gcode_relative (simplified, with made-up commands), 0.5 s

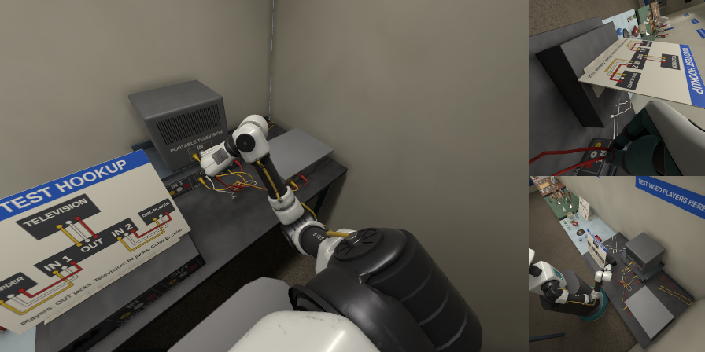R 492 -178 239, 55 3 -84, -6 100 0, 0, tips 15 43 125, 17 52 126, 7 45 63, -10 43 56, -22 42 51. Base. Head -38 45. Camera 68 -54 668, 53 -43 -73, -62 -79 1

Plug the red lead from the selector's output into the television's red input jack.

G91 G1 X4.5 Y9.1 Z-5.3
